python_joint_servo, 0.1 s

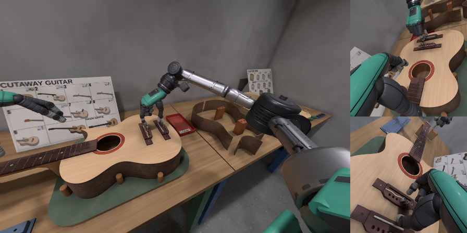R joints 98 47 -79 80 121 -78 -57, 544 -150 1021, 0 4 -100, 0 100 4, 30, tips 15 14 125, 15 73 125, 7 43 74, -10 40 66, -22 39 60. L joints 66 51 -28 105 100 -83 -9, 483 154 1102, -6 -27 -96, -53 82 -20, 96, tips 15 12 123, 21 -106 124, 4 -106 125, -13 -107 122, -28 -104 102. Torso joints 233. Base. Camera 144 -42 1305, 74 -41 -53, -45 -89 6
right.servo_j([1.703, 0.816, -1.384, 1.393, 2.109, -1.363, -1.003])
right.gripper.move(0.030)
right.move_thumb(0.015, 0.014, 0.125)
right.move_index(0.015, 0.073, 0.125)
right.move_middle(0.007, 0.043, 0.074)
right.move_ring(-0.010, 0.040, 0.066)
right.move_little(-0.022, 0.039, 0.060)
left.servo_j([1.144, 0.897, -0.491, 1.833, 1.746, -1.451, -0.164])
left.gripper.move(0.096)
left.move_thumb(0.015, 0.012, 0.123)
left.move_index(0.021, -0.106, 0.124)
left.move_middle(0.004, -0.106, 0.125)
left.move_ring(-0.013, -0.107, 0.122)
left.move_little(-0.028, -0.104, 0.102)
torso.move(0.233)
base.move(0.000, 0.000, 0.000)

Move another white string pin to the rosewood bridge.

right.servo_j([1.695, 0.792, -1.379, 1.373, 2.112, -1.354, -1.003])
right.gripper.move(0.019)
right.move_thumb(0.015, 0.023, 0.125)
right.move_index(0.015, 0.069, 0.125)
right.move_little(-0.021, 0.039, 0.060)
